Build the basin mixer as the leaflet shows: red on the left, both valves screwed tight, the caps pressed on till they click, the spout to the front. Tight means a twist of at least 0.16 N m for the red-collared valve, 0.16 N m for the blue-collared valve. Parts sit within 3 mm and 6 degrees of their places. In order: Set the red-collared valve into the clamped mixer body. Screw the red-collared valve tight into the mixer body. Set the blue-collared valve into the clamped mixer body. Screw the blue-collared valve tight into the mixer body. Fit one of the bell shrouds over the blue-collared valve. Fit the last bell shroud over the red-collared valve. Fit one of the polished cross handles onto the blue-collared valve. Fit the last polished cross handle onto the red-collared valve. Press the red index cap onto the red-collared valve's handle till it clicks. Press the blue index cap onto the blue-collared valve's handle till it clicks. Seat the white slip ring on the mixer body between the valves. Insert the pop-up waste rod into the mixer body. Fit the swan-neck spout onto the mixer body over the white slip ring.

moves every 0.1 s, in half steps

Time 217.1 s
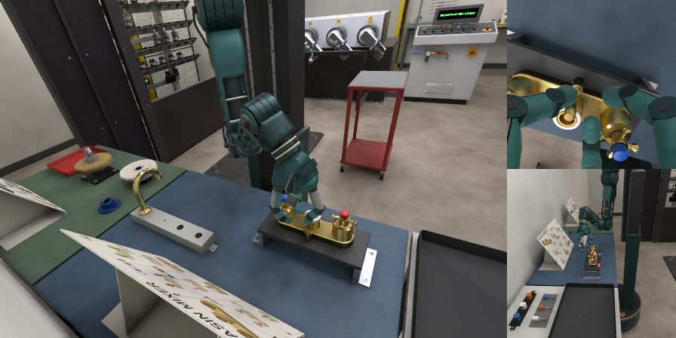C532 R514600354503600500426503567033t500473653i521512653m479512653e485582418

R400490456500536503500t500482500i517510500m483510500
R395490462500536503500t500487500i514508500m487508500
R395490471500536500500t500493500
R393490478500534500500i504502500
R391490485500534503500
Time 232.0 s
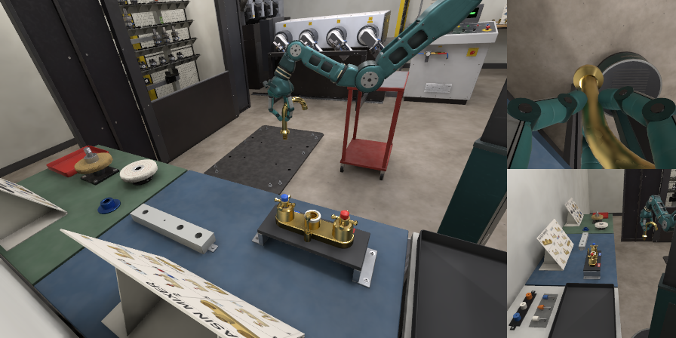C532 R522593485508600501599492511014t500486652i514508652m486508652e594558470

R459482396500480500500m521490487
R465484393500480500500m521490487
R470482392500480500500m521490487
R475484393502482499500m521490487
R480482389502482499500m521490486
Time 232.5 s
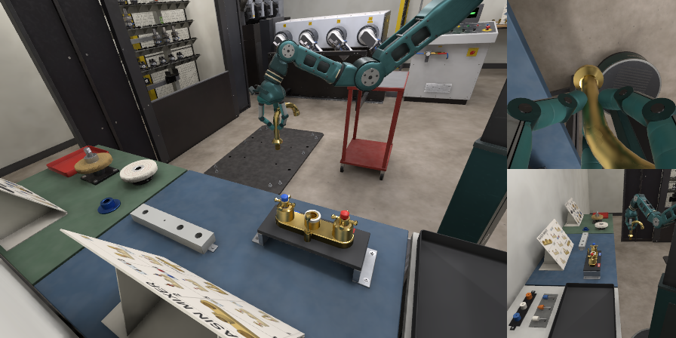C532 R512589457509600503595491529014t500486652i514508652m486508652e586552457

R486482389500480500500m521490486
R490480388500480500500m521490487
R496480389502482499500m521490487
R501482387502482499500m521490487
R506482388500482500500m521490487
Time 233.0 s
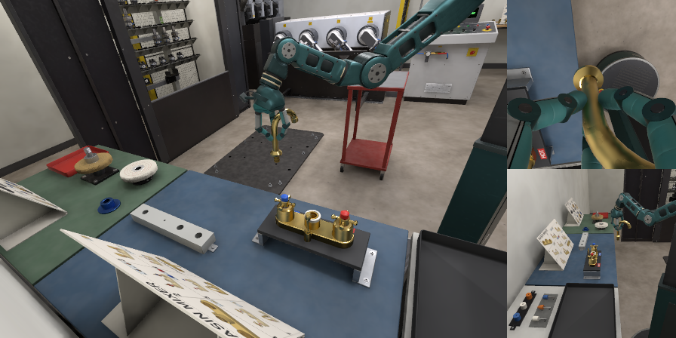C532 R510585427509599506589490545014t500486652i514508652m486508652e583546442

R511482389500482500500m521490487
R517480389500482500500m521490487
R522482390500482500500m521490487
R527480392500482500500m521490487
R531482393502482499500m521490487
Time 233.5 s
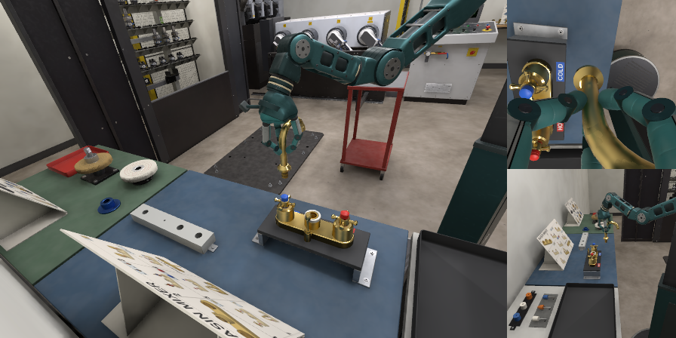C532 R514581398508599508580489559014t500486652i514508652m486508652e583540427

R533484394501482502500m521490487
R540488396501482502500m521490487
R546494399500482500500m521490487
R541508416500484500500m521490487
R532520439500488500500m521490487
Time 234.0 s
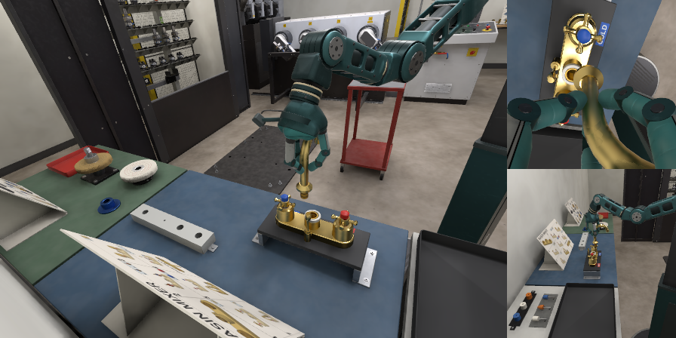C532 R524579371506599510569489571014t500486652i514508652m486508652e587535412

R518526469m521490487
R505524491m521490487
R500516503m521490487
Rm521490487
Rm521490487
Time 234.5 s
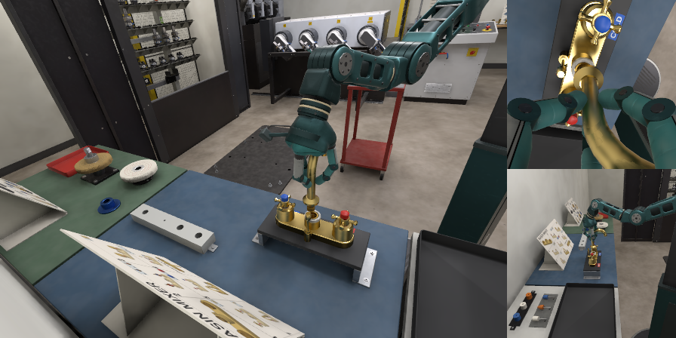C532 R526585367506599510568489573014t500486652i514508652m486508652e589536411

Rm521490487
Rm521490487
Rm521490487
R504500499m521490487
R509502495497500503500m521490487
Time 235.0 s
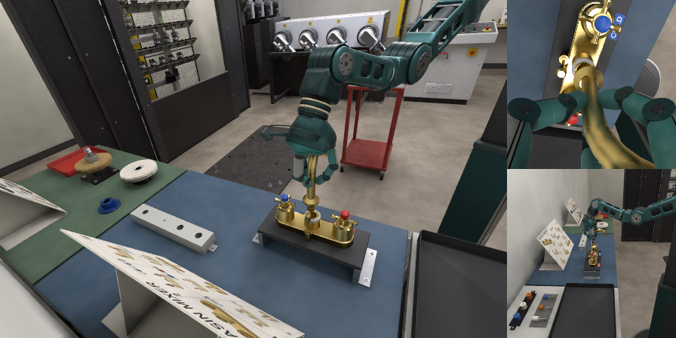C532 R527585367506599510568489573014t500486652i514508652m486508652e589537411

R510506494495498504500m521490487
R509508498m521490487
R503510500m521490487
R501518502m521490487
R498524501m521490487
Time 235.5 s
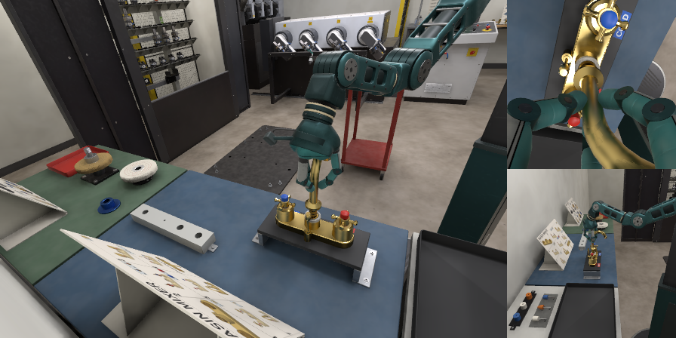C532 R528588366504600508567492574014t500486652i514508652m486508652e591540411

R500524500m521490487
R500520500m521490487
R501520502m521490487
R501518502i479487486m521490487
R501516502m521490487
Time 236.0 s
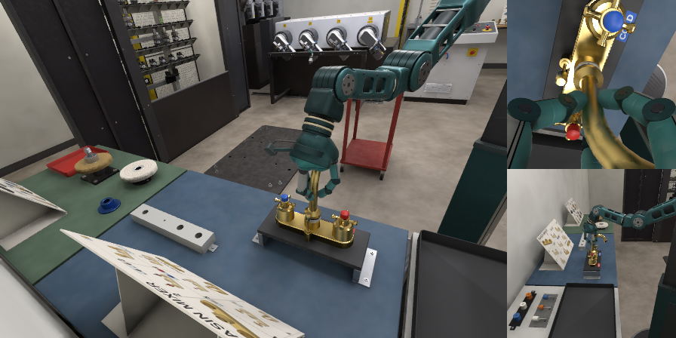C532 R528594366504600508567491573014t500486652i514508652m486508652e592541412

R500510500m521490487
Rm521490487
Rm521490487
Rm521490487
Rm521490487
Rt500507497i489493494m511495494
Rt500499500i499500500m501500500
R500498500i501500500m499500500
Rt500499500i501501500m499501500
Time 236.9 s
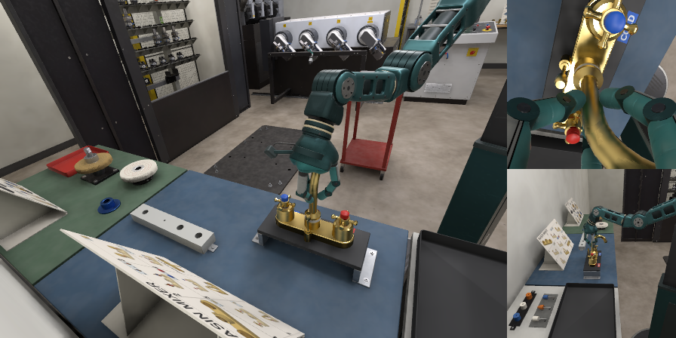C532 R528595366504600508567492573017t500485652i516509653m485509653e592541412

R500490500t500498499i501501499m499501499
R500476500t500497499i502501499m498501499
R498456494497500503500t500491500i507504499m493504499
R490434485495500504500t500486501i513507499m488507500
R483420473493500504500t500483501i514508500m485508501
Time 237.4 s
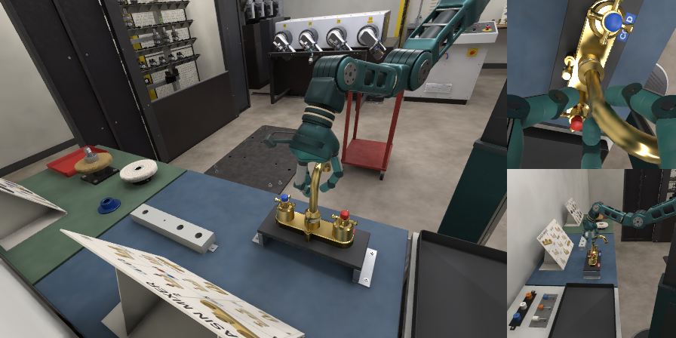C532 R527586365502600506567494574033t500476652i522513652m479512652e591540411

R475416464493502504500t500486500i511506500m488507500
R475430461493500504500m493504500
R477454467494500502500
R485478479
R492492491498500501500
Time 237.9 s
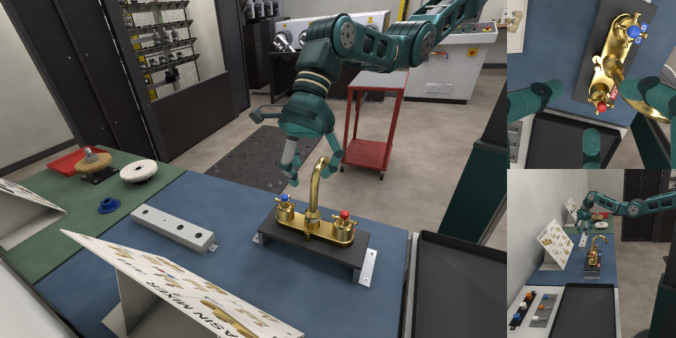C532 R521571356500600501568499573059t500462652i533519652m467519652e586525406

hold
hold
hold
hold
hold
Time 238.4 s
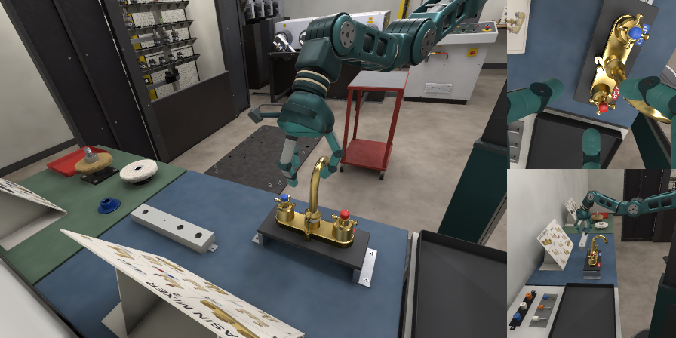C532 R521571356500600500568500574060t500462652i533519652m467519652e586524406

hold
hold
hold
hold
hold
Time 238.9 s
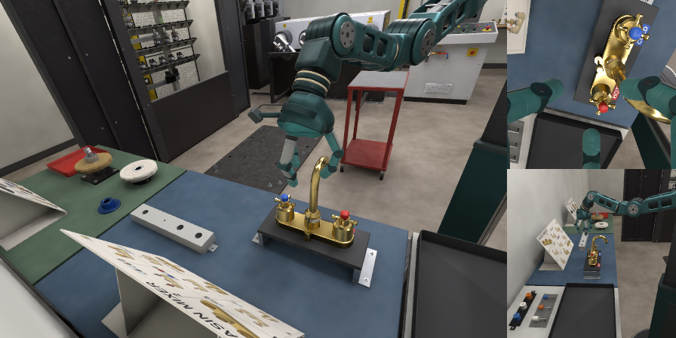C532 R521571356500600500568500574060t500462652i533519652m467519652e586524406

done
